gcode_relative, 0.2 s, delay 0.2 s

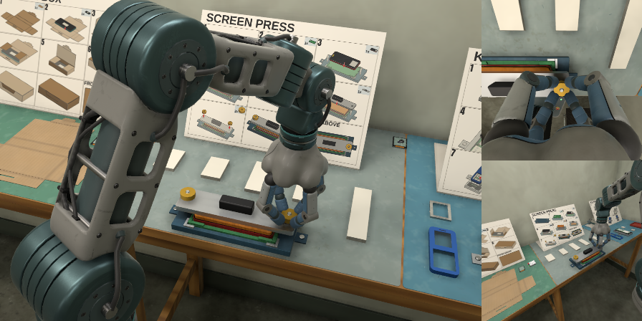R 598 -11 59, 0 0 -100, -47 -88 0, 22, tips 0 -21 157, 21 0 157, 0 20 156, -20 0 157. Camera 21 -275 647, 67 43 -60, 55 -83 2

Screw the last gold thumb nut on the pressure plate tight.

G91 G1 X0.1 Y0.0 Z0.9 A0.0 B-0.1 C-5.2 S7.3
